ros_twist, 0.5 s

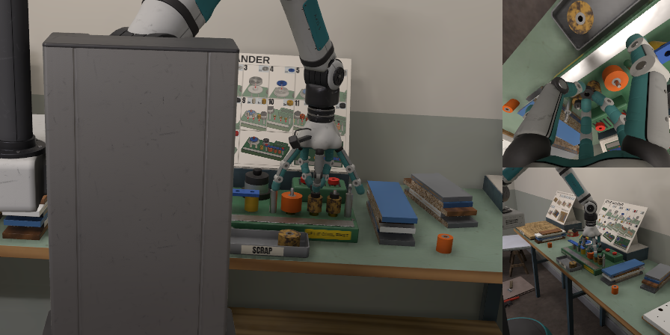R 434 -379 87, 0 -1 -100, 99 -15 0, 17, tips 0 -16 146, 90 -29 144, 10 14 146, -10 13 146, -97 -32 142. Base. Camera -1178 -19 646, 94 -12 -31, -11 -99 5

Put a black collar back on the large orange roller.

twist: {linear: {x: 0.074, y: 0.084, z: -0.005}, angular: {x: 0.00, y: 0.02, z: 0.03}}
gripper: {position: 0.002}
thumb: {thumb_x: 0.000, thumb_y: 0.000, thumb_z: 0.000}
index: {index_x: 0.000, index_y: 0.000, index_z: 0.000}
middle: {middle_x: 0.000, middle_y: 0.000, middle_z: 0.000}
ring: {ring_x: 0.000, ring_y: 0.000, ring_z: 0.000}
little: {little_x: 0.000, little_y: 0.000, little_z: 0.000}
cmd_vel: {linear: {x: 0.000, y: 0.000}, angular: {z: 0.000}}
